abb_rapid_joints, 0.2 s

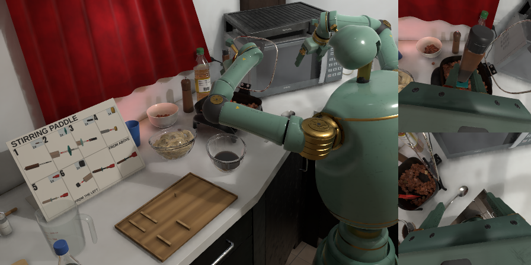R joints 126 46 -77 123 145 -136 -38, 441 -201 1194, 48 -12 -87, -26 -96 -1, 98. L joints 109 31 -78 103 80 -92 89, 627 88 1190, 82 -17 -55, -20 -98 0, 26. Torso joints 291. Base. Camera -498 1089 1801, 69 -51 -51, -63 -77 -8
T_ROB_R: MoveAbsJ [126.3,45.9,-77.3,122.7,144.8,-136.3,-38.4], vmax, fine, tool0;
T_ROB_R: g_MoveTo 98.4;
T_ROB_L: MoveAbsJ [109.3,31.4,-77.6,102.9,80.5,-91.8,89.1], vmax, fine, tool0;
T_ROB_L: g_MoveTo 26.3;
Set_torso [290.7];
Set_base [0.0,0.0,0.0];

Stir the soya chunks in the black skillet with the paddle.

T_ROB_R: MoveAbsJ [126.3,45.9,-77.3,122.6,144.8,-136.3,-38.3], vmax, fine, tool0;
T_ROB_L: MoveAbsJ [106.1,33.7,-74.0,99.0,81.0,-81.6,71.5], vmax, fine, tool0;
T_ROB_L: g_MoveTo 0.2;
Set_base [-0.1,0.0,0.0];
